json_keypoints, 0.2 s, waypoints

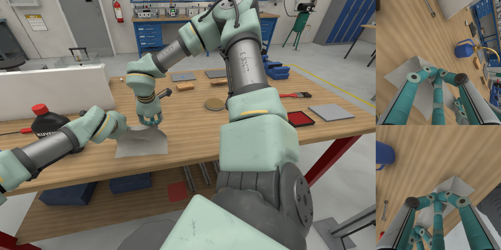R 470 -420 115, 21 -23 -95, -66 69 -31, 0, tips 0 -9 147, 8 2 146, -6 3 145. L 555 -334 119, 53 -55 -65, 45 -47 76, 0, tips 0 4 147, 9 -6 148, -5 -4 149. Camera 73 -75 534, 41 -64 -65, -84 -55 0
{"right": {"points": [444.6, -393.1, 229.6, 476.4, -427.2, 118.6, 463.1, -413.4, 112.4], "thumb": [0.0, -8.6, 147.1], "index": [8.3, 2.2, 146.3], "middle": [-6.3, 3.0, 145.4]}, "left": {"points": [491.6, -268.4, 196.7, 559.5, -339.1, 126.8, 550.5, -329.8, 111.5], "thumb": [0.0, 4.1, 147.0], "index": [8.5, -6.0, 148.0], "middle": [-5.4, -3.7, 148.5]}}

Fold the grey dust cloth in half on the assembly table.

{"right": {"points": [456.9, -406.1, 213.6, 501.5, -453.1, 108.6, 463.5, -413.7, 90.6], "thumb": [0.0, 20.8, 125.9], "index": [-26.8, -14.9, 116.1], "middle": [25.0, -14.3, 116.3]}, "left": {"points": [503.7, -280.9, 180.5, 582.3, -362.5, 128.8, 552.6, -331.7, 77.8], "thumb": [0.0, -25.5, 124.8], "index": [-27.5, 16.5, 114.0], "middle": [31.9, 18.3, 111.9]}}
